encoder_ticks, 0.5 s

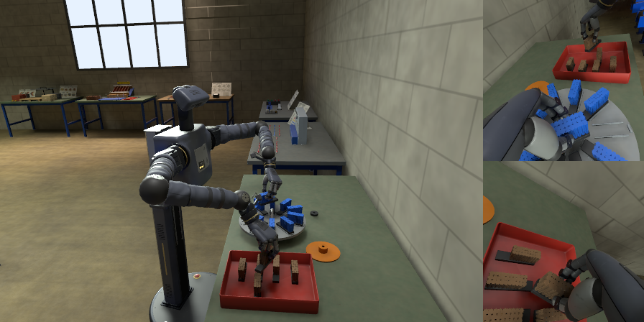R joints 105 68 -123 115 -131 58 -102, 529 -340 947, -1 -1 -100, 97 -25 -1, 17, tips 14 30 124, 23 62 126, 6 62 125, -10 43 56, -22 41 51. L joints 90 52 -102 123 78 -38 40, 425 58 981, -24 -28 -93, -75 66 0, 17, tips 14 -30 124, 24 -62 125, 5 -62 125, -10 -43 56, -22 -42 51. Torso joints 719. Base. Camera 761 -1270 1645, -31 89 -33, 95 32 -3
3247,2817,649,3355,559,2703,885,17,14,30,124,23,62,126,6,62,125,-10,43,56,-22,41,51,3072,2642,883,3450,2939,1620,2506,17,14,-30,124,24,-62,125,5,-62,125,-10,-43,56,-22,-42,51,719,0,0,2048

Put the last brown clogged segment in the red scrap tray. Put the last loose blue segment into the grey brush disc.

3159,2807,651,3134,803,2390,349,2,18,56,115,22,47,121,6,52,120,-10,43,56,-21,41,52,3036,2515,878,3455,2930,1629,2459,2,17,-62,111,21,-47,119,5,-46,117,-10,-43,55,-21,-41,51,720,0,0,2048
